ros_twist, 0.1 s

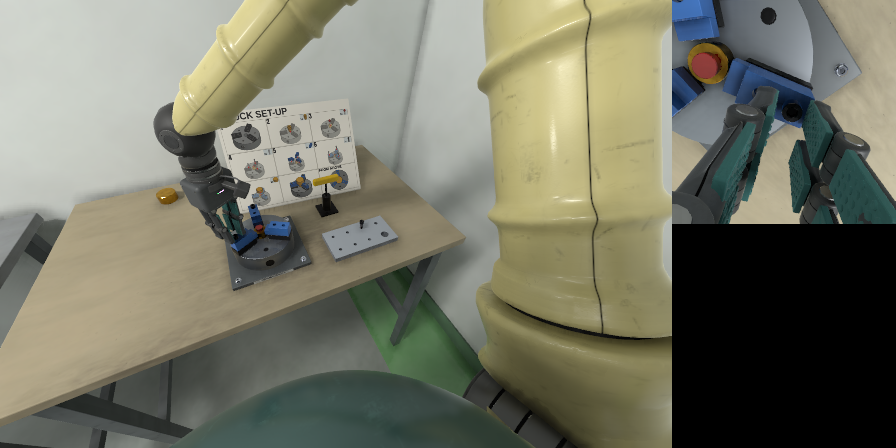R 586 60 124, 0 0 -100, -63 78 0, 21. Base. Head -21 44. Camera 127 -30 523, 67 -26 -69, -36 -93 0

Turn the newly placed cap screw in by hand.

twist: {linear: {x: -0.032, y: 0.014, z: 0.000}, angular: {x: 0.00, y: 0.03, z: 2.24}}
gripper: {position: 0.021}
cmd_vel: {linear: {x: 0.000, y: 0.000}, angular: {z: 0.00}}
head: {pan: 0.00, tilt: 0.00}
